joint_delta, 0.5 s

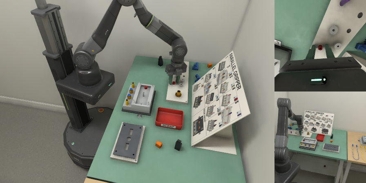R joints -24 44 81 0 55 69, 570 152 32, 0 0 -100, 72 70 0, 34. Torso joints 430. Base. Camera 773 -735 774, -33 65 -68, 89 45 -1

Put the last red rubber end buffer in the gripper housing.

R500496500500505500466 B500500500
